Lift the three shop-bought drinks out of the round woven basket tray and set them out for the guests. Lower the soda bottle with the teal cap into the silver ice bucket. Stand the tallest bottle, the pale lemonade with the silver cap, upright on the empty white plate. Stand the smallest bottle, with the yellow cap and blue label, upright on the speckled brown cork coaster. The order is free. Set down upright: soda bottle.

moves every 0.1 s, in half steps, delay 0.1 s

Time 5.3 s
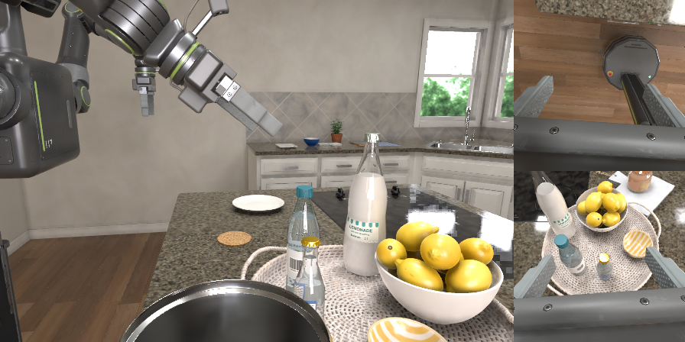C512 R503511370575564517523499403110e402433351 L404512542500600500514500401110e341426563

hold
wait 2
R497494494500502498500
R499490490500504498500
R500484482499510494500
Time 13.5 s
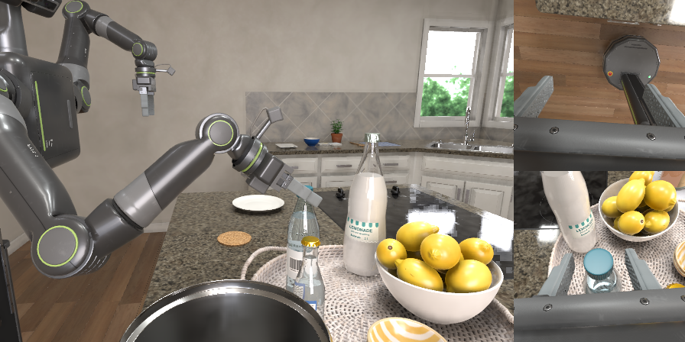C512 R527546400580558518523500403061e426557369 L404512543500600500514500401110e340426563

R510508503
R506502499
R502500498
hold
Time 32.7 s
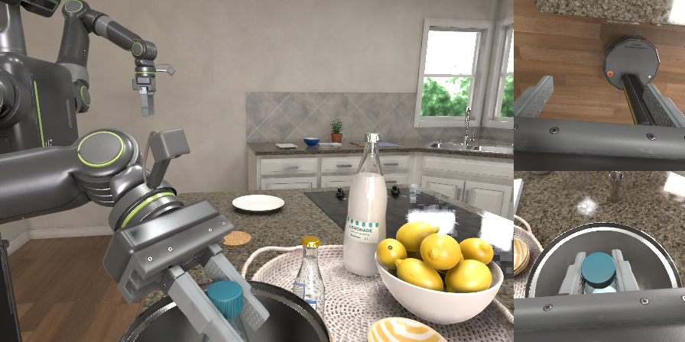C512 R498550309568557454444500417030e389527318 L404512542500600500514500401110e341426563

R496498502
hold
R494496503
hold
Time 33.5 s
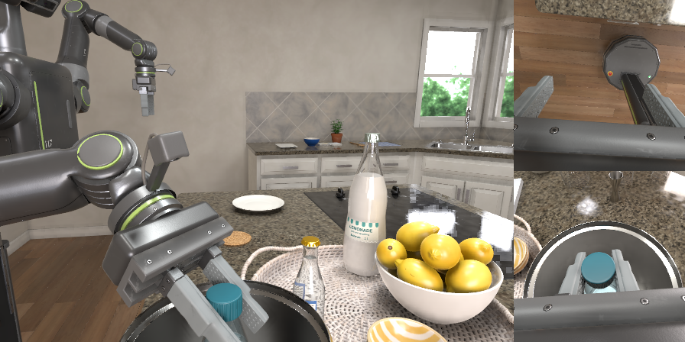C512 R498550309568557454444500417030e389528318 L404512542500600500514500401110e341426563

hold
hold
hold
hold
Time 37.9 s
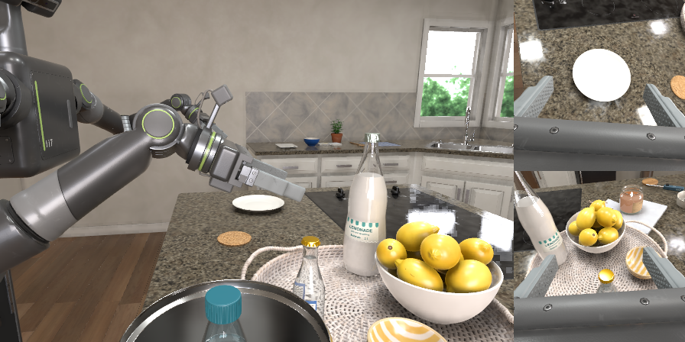C512 R514534375591539512513499401104e408549339 L467535565575561476478490403110e359528595

R521502542501492494500 L524510459501504488500
R521502542501492494500 L524508457501504486500
R521504542502492496500 L523506455501504486500
R523504542502492496500 L521502453501502486500
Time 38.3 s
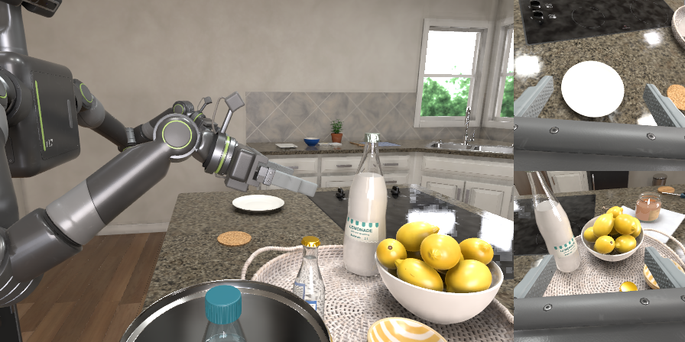C512 R520535384592535518520499402108e413554348 L473538556580554474474492404110e366541587

R525504542501492494500 L519500454501502488500
R524504540501494494500 L519500454499504488500
R522504538501494494500 L517496452499502486500
R522504538502494496500 L517494450499502486500
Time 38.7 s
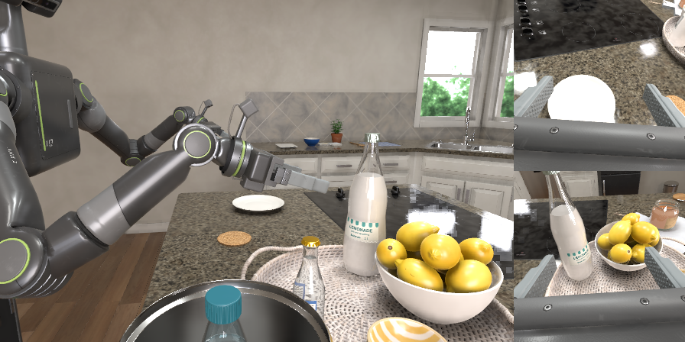C512 R526536394592531524525499403108e417558358 L478539546584546472471495404110e372553578

R524504538501494494500 L515490450500502486500
R526506539501494494500 L515488450501500486500
R526504537504496496500 L513484450499500486500
R526502537504496496500 L513482452499500486500
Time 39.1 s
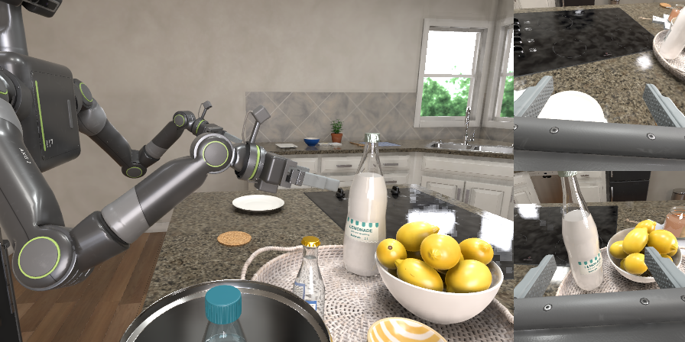C512 R532537402592527528530499405108e421560367 L482537535589536471470498405110e378562566

R526504535501496494500 L511480455499500486500
R524502532501496494500 L509480457499500488500
R519502528502496496500 L506482463499498490500
R515500525 L505484469497498492500
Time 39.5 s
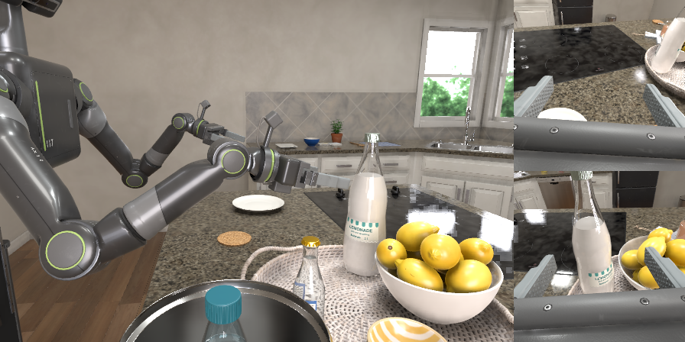C512 R538539410592523531532499405108e425560375 L485533525592527471470500405110e383568553

R512500519502498498500 L501486476497500492500
R510500515 L500488480499500494500
R505498510500500498500 L499492486
R501498506500500498500 L499494492500500498500
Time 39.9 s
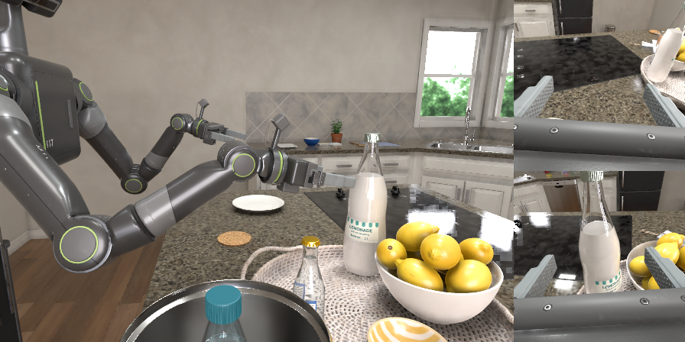C512 R542539415592522533534500406108e427559380 L487530520593522471471500404110e385571545

hold
hold
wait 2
L496498500
R500500498
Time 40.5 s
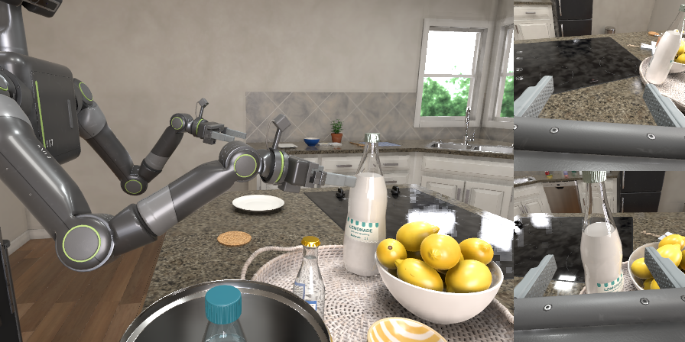C512 R542539415592521533534500406108e428560381 L487530519593521471471500404110e386572543

L496496498
R498498498
L496498500
hold
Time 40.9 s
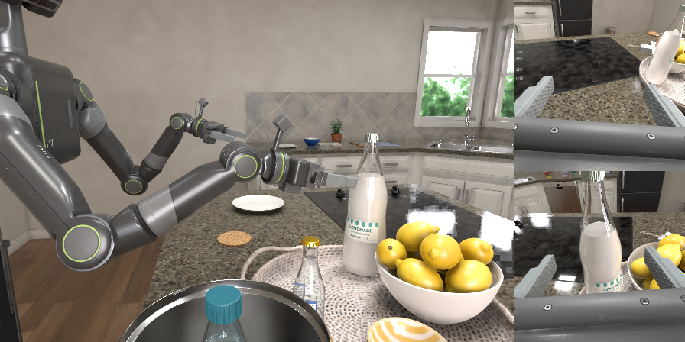C512 R543539415592521533534500406108e428559380 L486530519593521471471500404110e386572543

hold
R498508500e504508502 L498508500e504510496
R498524500e504524502 L498524500e504526496
R498540500e502536504 L498540500e502540496
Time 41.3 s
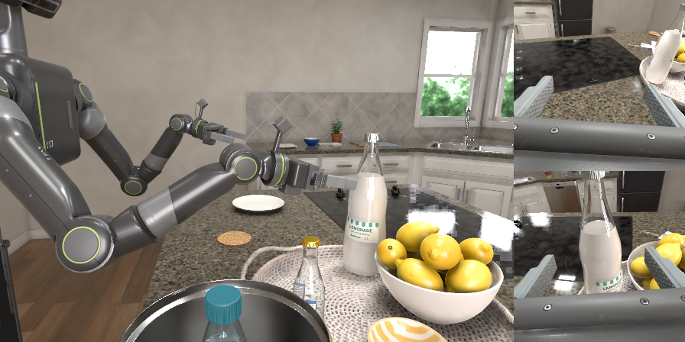C512 R543541415592521533534499406108e428560380 L486531519594521472471500404110e386572544

R498548500e500542504 L498548500e497546492
R496546500e500542504 L498548498e497544492
R496538500e502538502 L496540500e502540496
R498534500e504536502 L496536500e504538500
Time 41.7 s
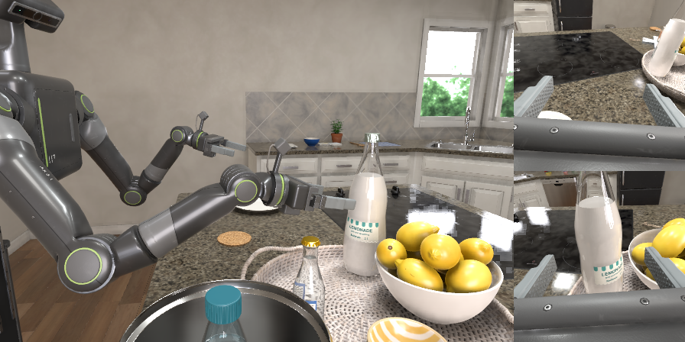C512 R543552415592521533534500406108e427569381 L486542519593521471471500404110e385582543

R498530500e506534501 L498530500e510536501
R498516500e508524501 L498516500e512524503
hold
R496496498
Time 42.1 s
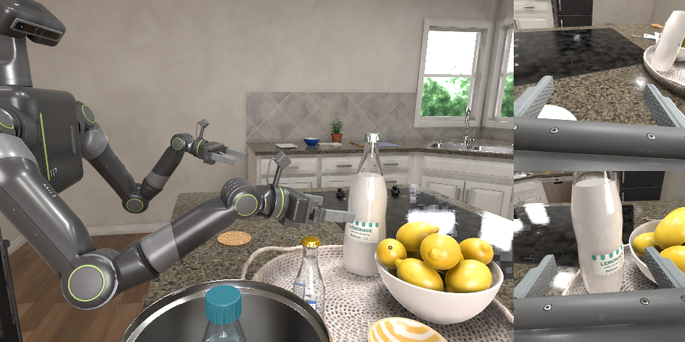C512 R543557415592521533534500406108e428577380 L486547519594521472471500404110e386589543

hold
hold
R500500502
R502500504
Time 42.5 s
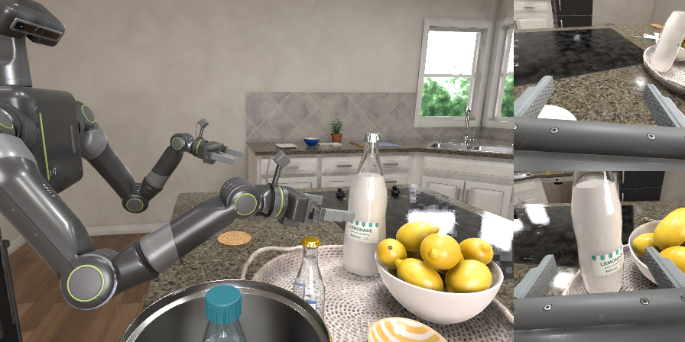C512 R542557415592521533534500406108e428577380 L486547519593521471471500404110e386589544

R504500504
R508500503
R513502507
R517502508
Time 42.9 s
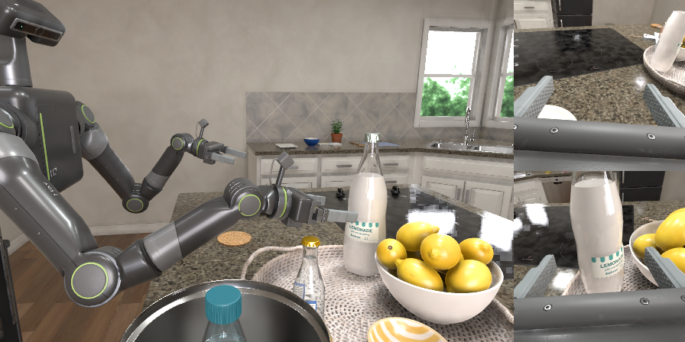C512 R545557416592521533534500406108e429576381 L486547519593521471471500404110e386589544

R521504510
R525506511
R527506511
R529508511
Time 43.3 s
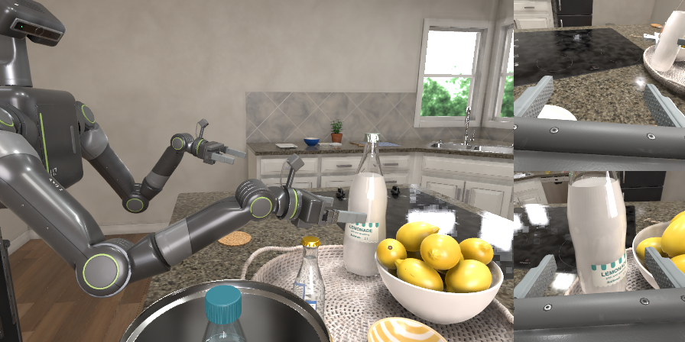C512 R550559418592521533534500406108e432574384 L486547519593521471471500404110e386589544

R532506513
R532508513
R530506513
R529504511
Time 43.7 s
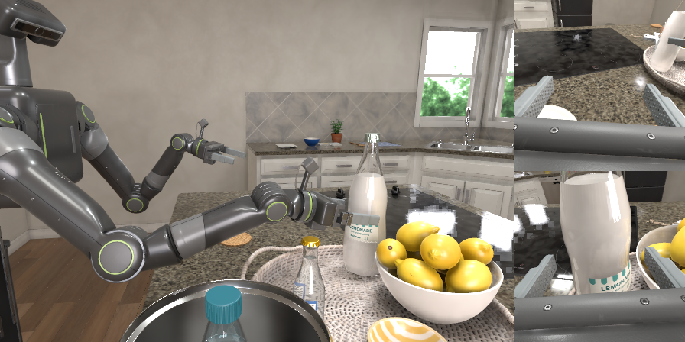C512 R558561421592521534534500406108e437569388 L486547519593521471471500404110e386589544

R527504511
R525504509
R521504508
R517502506
